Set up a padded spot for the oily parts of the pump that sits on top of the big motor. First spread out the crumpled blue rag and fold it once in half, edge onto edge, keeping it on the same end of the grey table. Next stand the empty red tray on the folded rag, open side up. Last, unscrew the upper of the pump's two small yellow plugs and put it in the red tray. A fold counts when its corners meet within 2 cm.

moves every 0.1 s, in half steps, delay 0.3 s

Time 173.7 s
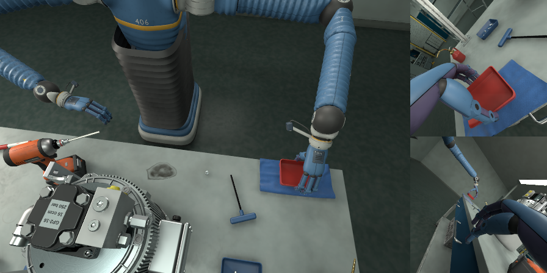C562 R401701373558579480574439474030t515519644i523564642m506564642r490565637e256631449 L593695312500600500513500599092t515510642i523403642m506402642r489402637e630629453

L498494504
hold
hold
hold
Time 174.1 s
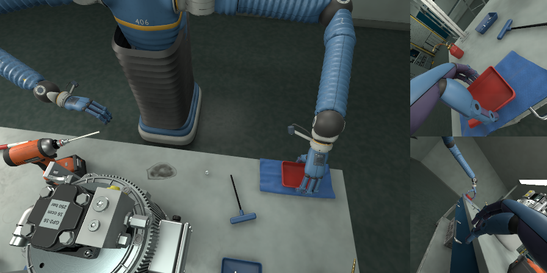C562 R401700373558579480574439474030t515519644i523564642m506564642r489565637e256631449 L596700313500600500513500599092t515510642i523403642m506402642r489402637e630629454

hold
L497494501t499474501m501510499
L497494503
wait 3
L499496502
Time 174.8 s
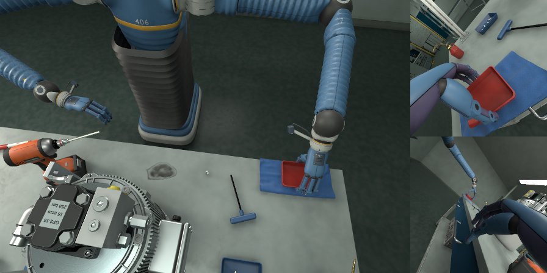C562 R401701373558579480574439474030t515519644i523564642m506564642r490565637e256631449 L596700313500600500513500599092t515510642i523403642m507402642r489402637e630629454

L499502502
L497506501
L497506501
L499502502
L499502502t501474502m500510499
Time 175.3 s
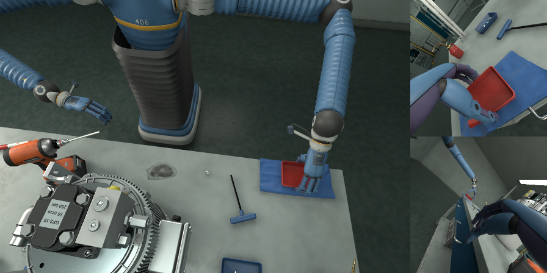C562 R401700373558579480574439474030t515519644i523564642m506564642r489565637e256631449 L596701313500600500513500599092t514510642i523403642m507402642r489401637e630629454

L499502502
L499502502
L499500502
L499500502t502472501i499515500
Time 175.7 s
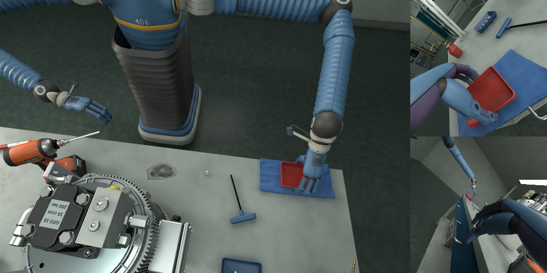C562 R401700373558579480574439474030t515519644i523564642m506564642r490565637e256631449 L596703313500600500513500599092t514510642i523403642m507402642r489402637e630629454

L499500502
L497500501
L497498501
L498498504
